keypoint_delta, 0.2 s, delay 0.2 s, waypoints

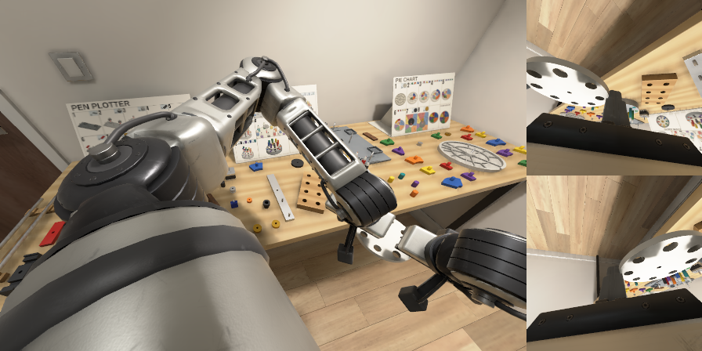R 327 368 161, 38 83 41, -74 1 68, 0. L 222 368 254, 37 83 42, -75 -1 67, 0. Base. Head 58 42. Camera 1272, 0 67 74, 100 0 0

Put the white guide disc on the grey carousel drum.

R499499500501501500494501505 L500499500499501502505501495 B514500510 E496501
